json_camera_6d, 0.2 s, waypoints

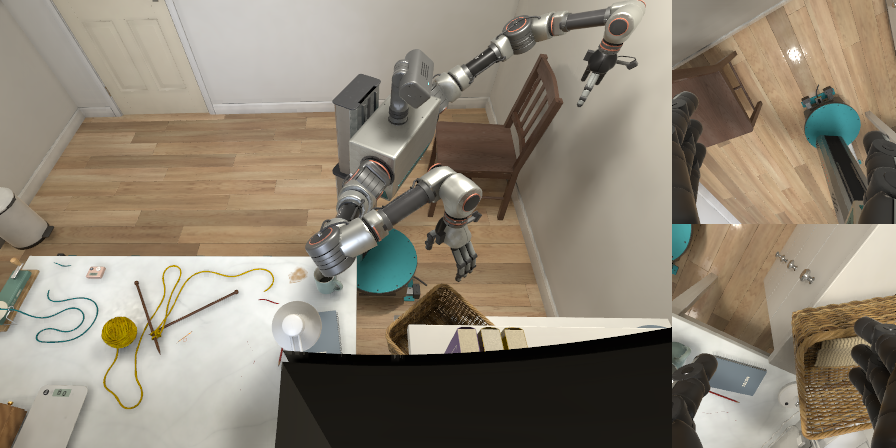R 308 97 1074, 5 72 69, 60 54 -60, 110, tips 0 -65 145, 23 63 147, 0 63 147, -23 63 147. L 866 -462 1331, 6 59 81, -54 70 -47, 126, tips 0 76 145, 23 -74 147, 0 -74 147, -23 -74 147. Base. Camera 1335, -6 -59 -81
{"right": {"position": [0.308, 0.097, 1.074], "rotation": [0.800, -0.445, 0.401, 0.597, 0.535, -0.597], "gripper": 0.110, "thumb": [0.000, -0.065, 0.145], "index": [0.023, 0.063, 0.147], "middle": [0.000, 0.063, 0.147], "ring": [-0.023, 0.063, 0.147]}, "left": {"position": [0.866, -0.462, 1.331], "rotation": [0.838, 0.412, -0.359, -0.543, 0.697, -0.468], "gripper": 0.126, "thumb": [0.000, 0.076, 0.145], "index": [0.023, -0.074, 0.147], "middle": [0.000, -0.074, 0.147], "ring": [-0.023, -0.074, 0.147]}, "base": [0.000, 0.000, 0.000]}

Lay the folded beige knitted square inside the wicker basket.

{"done": true}
